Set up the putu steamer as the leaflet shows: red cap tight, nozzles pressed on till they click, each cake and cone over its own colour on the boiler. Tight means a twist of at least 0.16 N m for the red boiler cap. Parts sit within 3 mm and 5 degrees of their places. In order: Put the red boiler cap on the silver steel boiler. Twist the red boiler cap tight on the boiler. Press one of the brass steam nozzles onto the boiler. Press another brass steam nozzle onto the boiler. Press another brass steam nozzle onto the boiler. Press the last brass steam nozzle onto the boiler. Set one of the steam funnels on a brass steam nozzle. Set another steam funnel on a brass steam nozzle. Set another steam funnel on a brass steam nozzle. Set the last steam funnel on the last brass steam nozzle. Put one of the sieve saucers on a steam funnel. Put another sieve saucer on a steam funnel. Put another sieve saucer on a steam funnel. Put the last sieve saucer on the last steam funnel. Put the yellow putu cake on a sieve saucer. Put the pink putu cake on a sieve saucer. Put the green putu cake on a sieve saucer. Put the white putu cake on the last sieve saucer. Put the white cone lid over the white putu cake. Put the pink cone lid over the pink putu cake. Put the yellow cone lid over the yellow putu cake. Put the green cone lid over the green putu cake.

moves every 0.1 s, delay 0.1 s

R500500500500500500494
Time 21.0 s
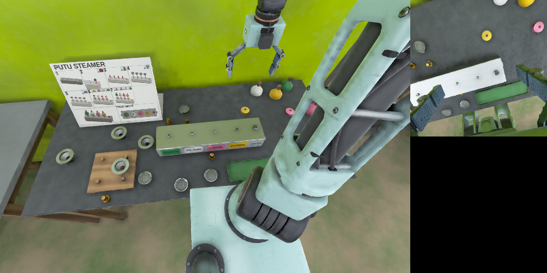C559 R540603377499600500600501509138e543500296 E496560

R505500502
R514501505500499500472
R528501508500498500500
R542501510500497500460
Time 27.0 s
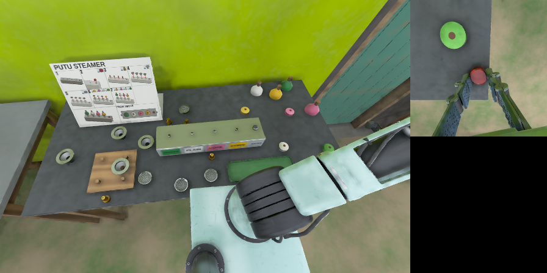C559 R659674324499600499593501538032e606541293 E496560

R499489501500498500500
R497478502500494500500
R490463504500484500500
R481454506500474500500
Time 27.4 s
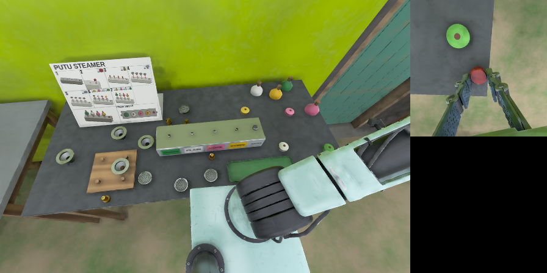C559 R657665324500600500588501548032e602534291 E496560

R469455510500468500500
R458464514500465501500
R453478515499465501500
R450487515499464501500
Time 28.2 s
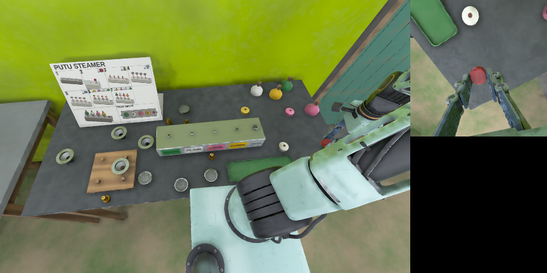C559 R620647337501600499503501600032e584514287 E496560

R452499517500465501500e492494501
R452499517500465501500e492495502
R452500516500465501500e492496504
R451501515500465501500e492497506
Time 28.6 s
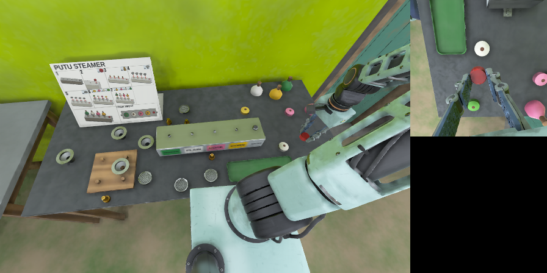C559 R599647344501600499451501587032e579512288 E496560

R451501515500465500500e492497508
R450500516500466500500
R446500518500466501500
R442501519500465501500
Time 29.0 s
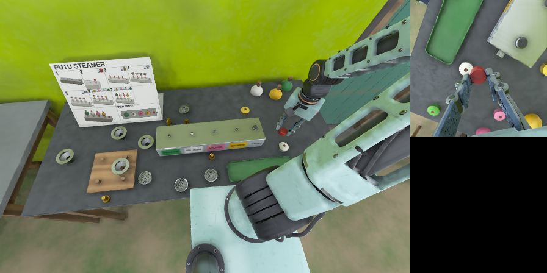C559 R577647351501600500414501551032e575511293 E496560

R446502518500469501500
R455503516500475501500
R471507511500485501500
R486509505
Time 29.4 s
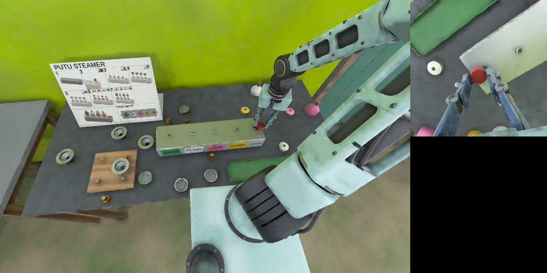C559 R558649357501600499401501516032e573513302 E496560

R496507502501499501500
hold
hold
hold
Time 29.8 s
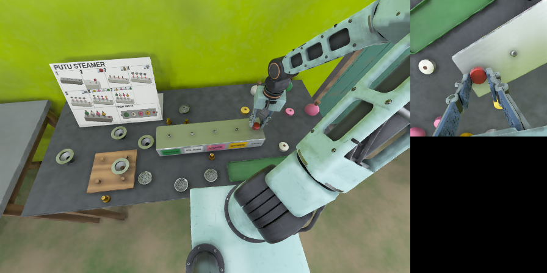C559 R556650358500600500401500515032e574514303 E496560

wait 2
R500501499
R500503500
R500505500
R500506499
R500500500
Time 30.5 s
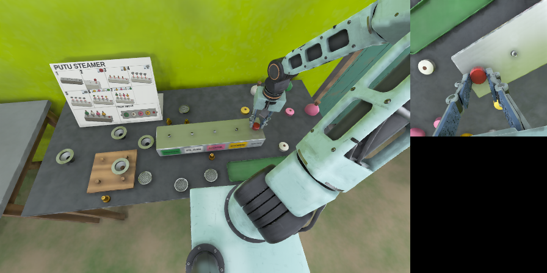C559 R556651358501600500401501515032e574514304 E496560

hold
hold
hold
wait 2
R500500499500502500500
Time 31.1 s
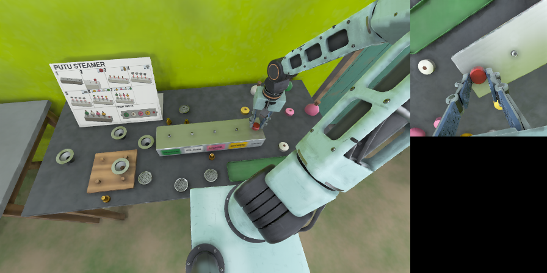C559 R556651358501600500401501515032e573514304 E496560

R500501499500513500500
R500501499499526500500
R500502499499537500500
R500502499500544500500
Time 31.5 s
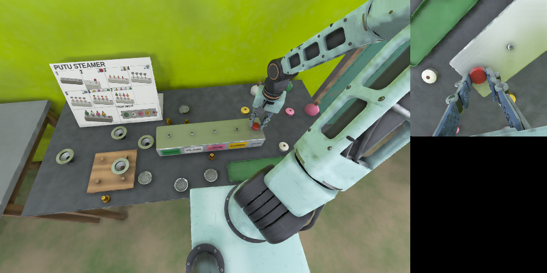C559 R557651358501600500408501540032e571513305 E496560

R499502499500548500500
R499502499500548500500
R499502500500548500500
R499502500500548500500
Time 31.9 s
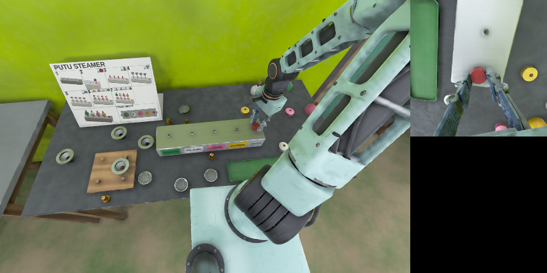C559 R557651358501600499464501593032e563510307 E496560

R499502500500548500500
R499501501500548501500
R498501501500549500500
R498502501500548500500
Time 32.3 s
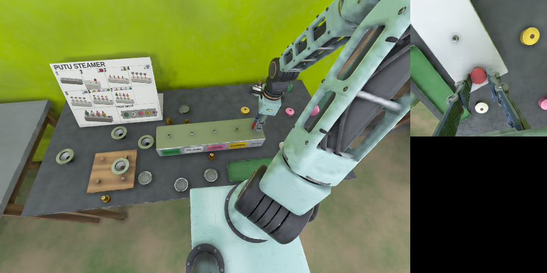C559 R556651357500600499534501594032e556509309 E496560

R499502502500547500500
R499501502500549500500
R499501502500548500500
R499502502500548500500
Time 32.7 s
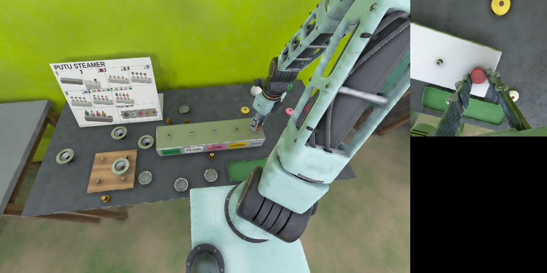C559 R556651357499600499587501549032e550508310 E496560

R499502503500548500500
R500502503500549500500
R500501503501548500500
R500501503501548500500
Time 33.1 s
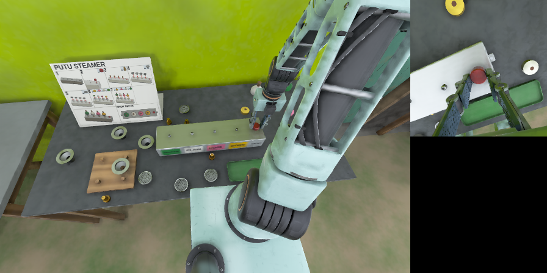C559 R556651357499600500598501480032e544508312 E496560

R501501503500548500500
R501501503501548500500
R501502502501548499500
R501501502500548499500
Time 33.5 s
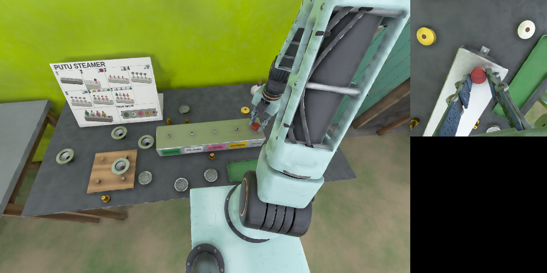C559 R556652357499600500561501421032e539508313 E496560

R502501502500548500500
R502502502500548499500
R502502501500548499500
R502502501500549499500
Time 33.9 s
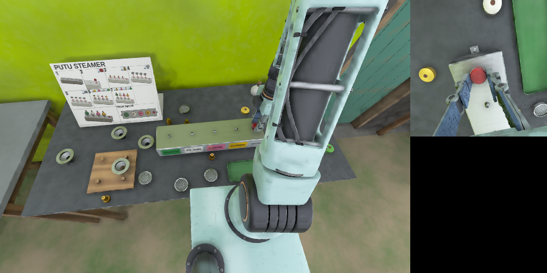C559 R556652358499600501495501400032e533509315 E496560

R502501501500549499500
R502502500500548499500
R502502500499547499500
R502502500499548499500
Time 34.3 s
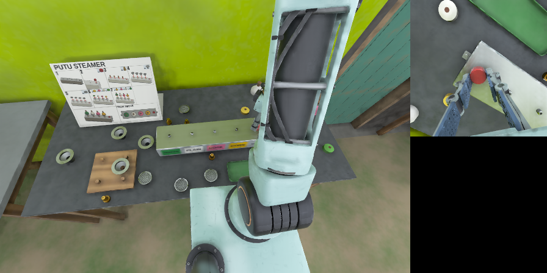C559 R556652358500600501431501428032e527510317 E496560

R502502500499548500500
R501501499499548500500
R501502499499546500500
R501502499499544500500
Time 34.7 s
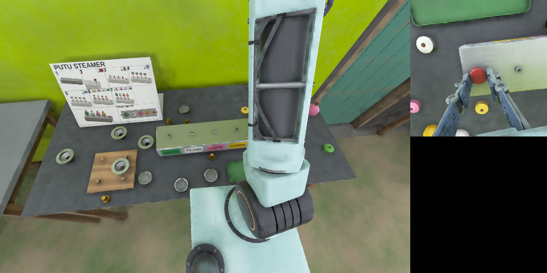C559 R556652358501600501400501490032e520512318 E496560

R501502499499538500500
R500502499499531500500
R500502499499520500500
hold
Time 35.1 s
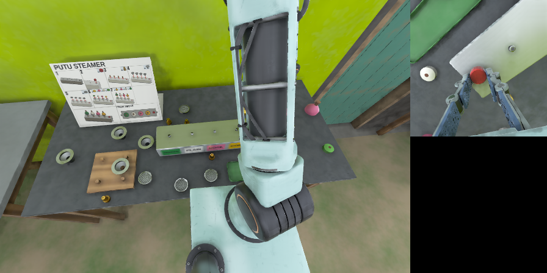C559 R557652358501600500406501535032e515514320 E496560

hold
R500500500500500500500
hold
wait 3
R500500500500500500515
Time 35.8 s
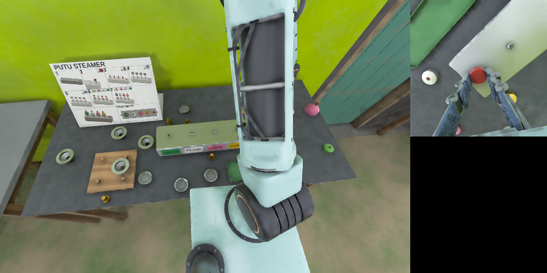C559 R557652358501600500407501536032e514514320 E496560

R500500500500500500512
hold
hold
R500501500500493500500
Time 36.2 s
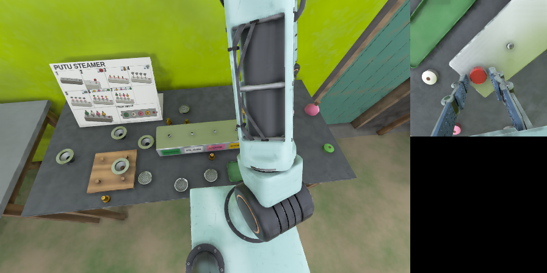C559 R557652358501600500407501536045e514514320 E496560

R500501500499479500500
R500501499499465500500
R500501500500454500500
R499501500500448500500
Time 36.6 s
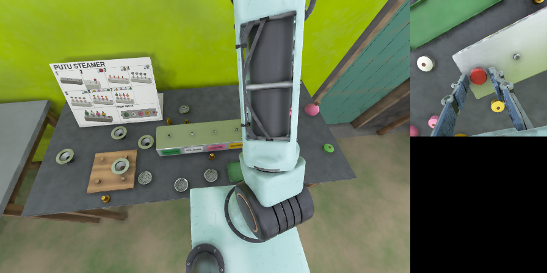C559 R556652358501600500401501489045e519513319 E496560

R500500500500446500500
R500500500500445501500
R500500500500445501500
R500500500500445500500
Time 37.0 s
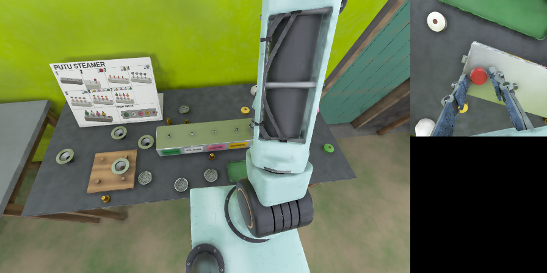C559 R556652358500600500440501420045e527510317 E496560

R500499500500445500500
R500499500500446500500
R500500500500446500500
R500501500500446501500
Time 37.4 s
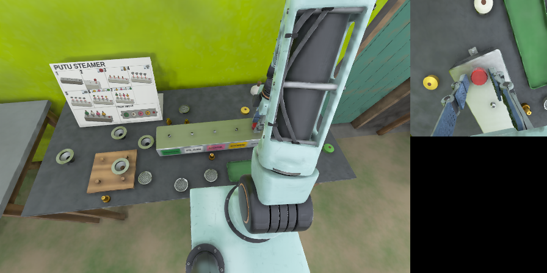C559 R556652358500600501518501402045e534509315 E496560

R501500500500446501500
R501500500500446500500
R500500500500445500500
R499501500500446500500
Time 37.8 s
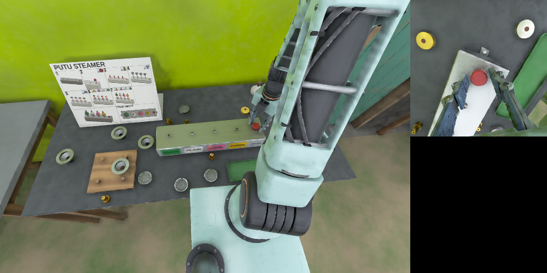C559 R556652358499600500584501446045e541508313 E496560

R500500500500446500500
R500500499500446500500
R500500499500446500500
R500501500500445500500
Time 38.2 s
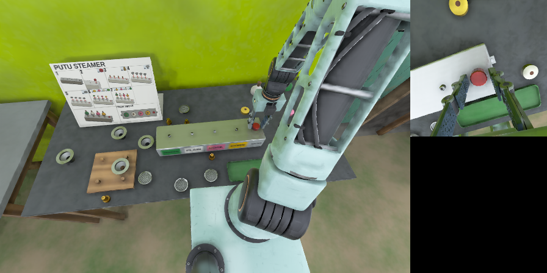C559 R556652357500600500599500515045e546508312 E496560

R500501500500446500500
R500501500500446500500
R500500500499446500500
R500500500499445500500
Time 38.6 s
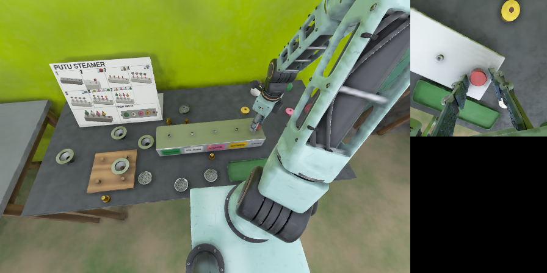C559 R556653357500600499548501588045e554509310 E496560

R500500500500446500500
R500501500500446501500
R500501500500446501500
R500501500500445500500
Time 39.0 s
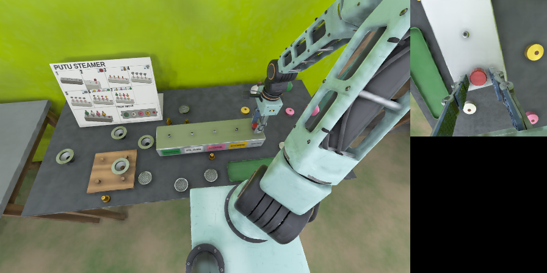C559 R556653357500600499469501595045e562511308 E496560

R500500500501445500500
R499500500500449500500
R500500500500454500500
R500500501500461500500
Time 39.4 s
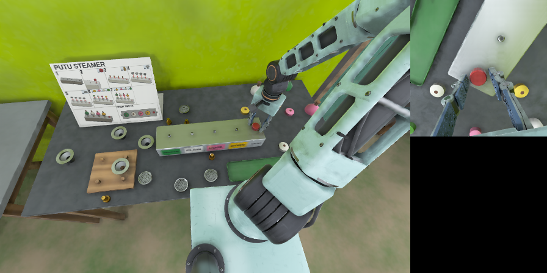C559 R556653358501600500412501547045e569513306 E496560

R500500500500468500500
R500500500500478500500
R500500500500490501500
R500500500
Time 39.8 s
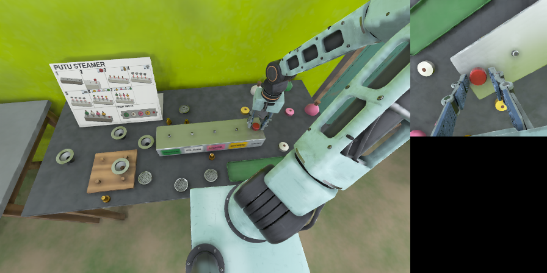C559 R556653358501600500401501515045e573514305 E496560

hold
hold
R500500500500501500477
hold
hold
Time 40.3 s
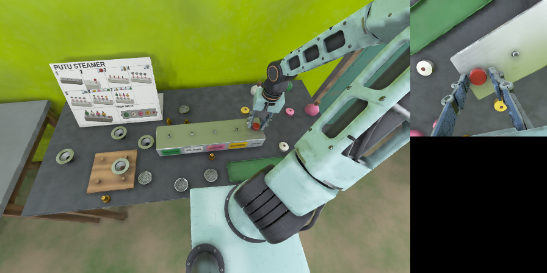C559 R556653358500600500401500516039e573514305 E496560

hold
hold
hold
R500500500500507500500
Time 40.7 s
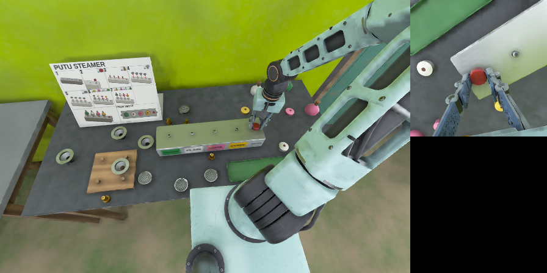C559 R556653358500600500401500516033e573514305 E496560

R500500500500520500500
R500500500500535499500
R500500500500547500500
R500500500500552500500
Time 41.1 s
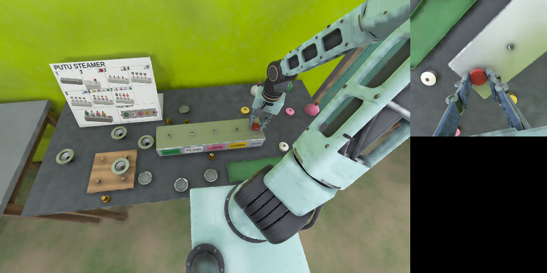C559 R556653358500600500414500551033e568512306 E496560

R500500500500554499500
R499500500500554500500
R499500500500555500500
R499500500499554500500
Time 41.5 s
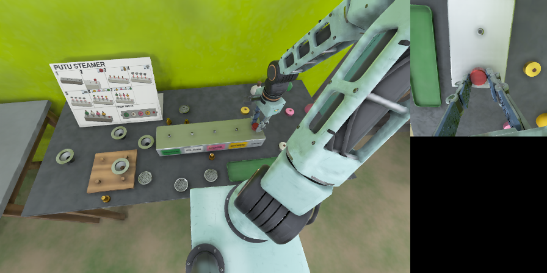C559 R556653357500600500479500598033e559510309 E496560

R499500500500554500500
R499500501500555500500
R499500501499554500500
R499500501500555500500
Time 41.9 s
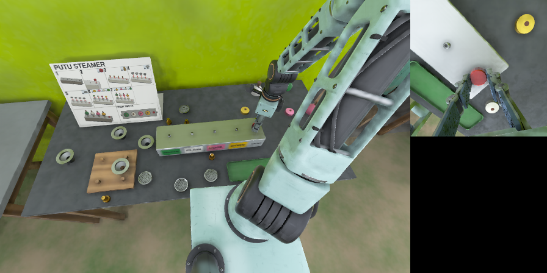C559 R556653357500600500556501583033e552509311 E496560

R499500501500555500500
R499500501500555500500
R500500502500555500500
R500500502500555500500
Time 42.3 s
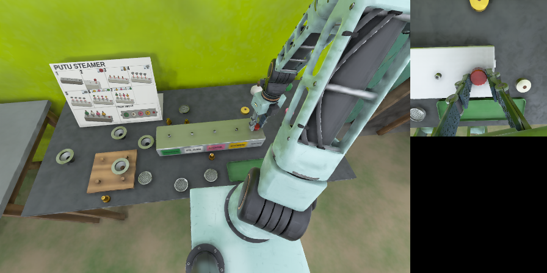C559 R556653357500600499599500515033e545508313 E496560

R500500502501554500500
R500500502501554500500
R501500501500555500500
R501500501500555500500
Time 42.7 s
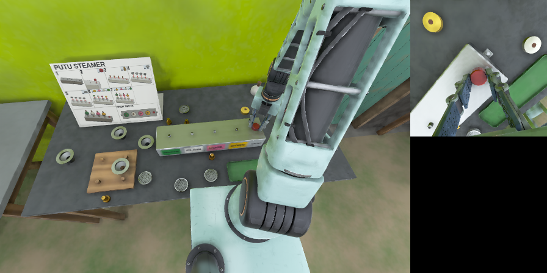C559 R556653357499600500579500438033e539509315 E496560

R501500501501555500500
R501500501501555500500
R501500501500555500500e487502504
R501500501500554499500
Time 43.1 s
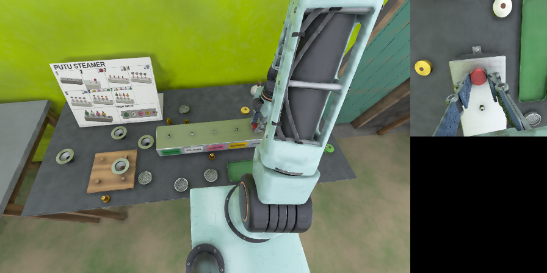C559 R556653358499600500508500400033e532510316 E496560

R501500501500555499500
R501500501500555499500
R501501501500555499500
R501501500500555499500
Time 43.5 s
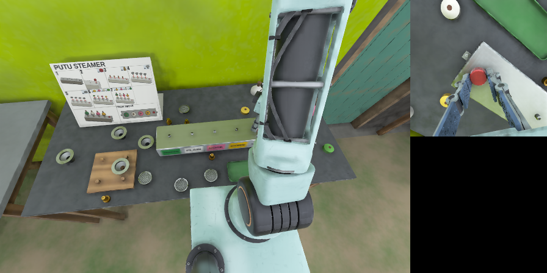C559 R556653358500600501432500426033e525511318 E496560

R501500500500554499500
R501500500500551500500
R500500500500545500500
R500500500499539499500
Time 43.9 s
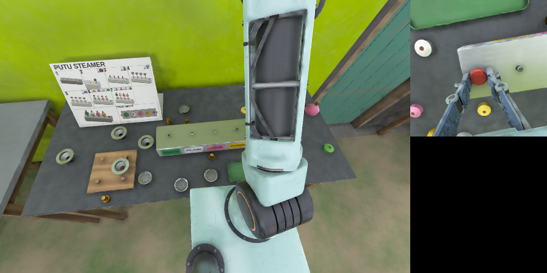C559 R556653358500600501401500487033e519513320 E496560

R500500500499532500500
R500500500500522500500
R500500500500510499500
hold
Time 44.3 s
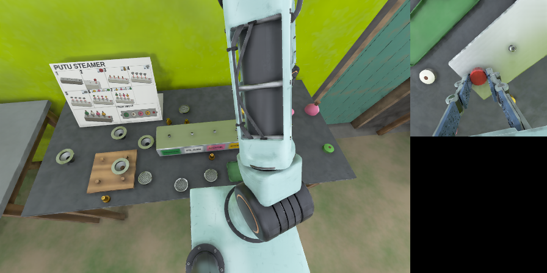C559 R556653358500600500407500536033e513516322 E496560

hold
R500500500500500500515
R500500500500500500511
hold
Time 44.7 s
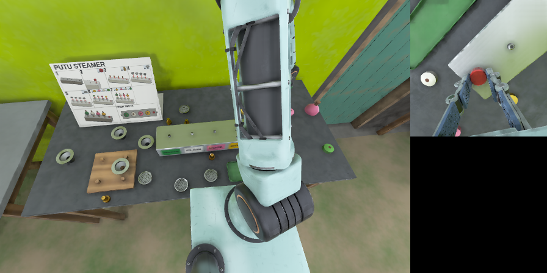C559 R557653358500600500407500537040e514516322 E496560

hold
R500500499500497499500
R500500499500486500500
R499500500500472500500
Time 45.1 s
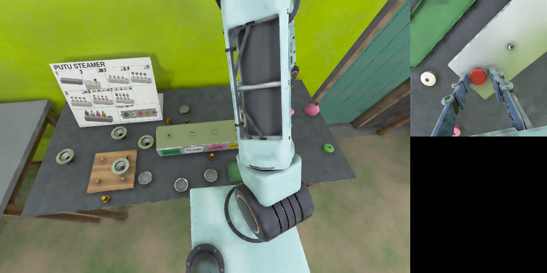C559 R556653358501600500405501532044e514515321 E496560

R500500500500459500500
R500500500500450500500
R501500500500446500500
R501500500500445500500
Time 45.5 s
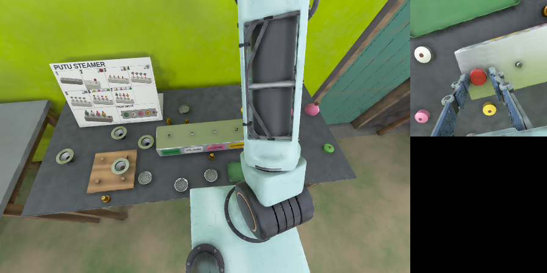C559 R556653358501600500405501470044e521512319 E496560

R500500500500445500500
R500500500500446500500
R500500501500445500500
R500500500500446500500
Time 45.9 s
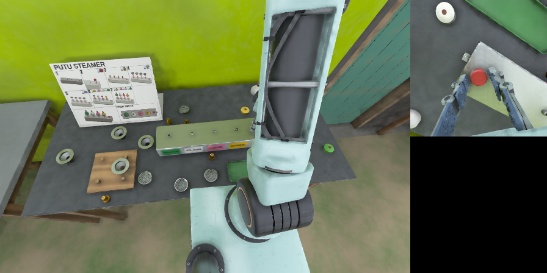C559 R556653358501600501449501414044e527511318 E496560

R500499500500445500500
R500500500500446500500
R500500500500446501500
R500500499499446501500
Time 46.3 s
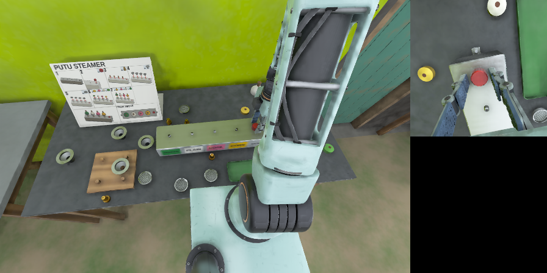C559 R556653358500600501538501407044e536509315 E496560

R500500500500446500500
R500500500500445500500
R500500500500446500500
R500500500500446500500
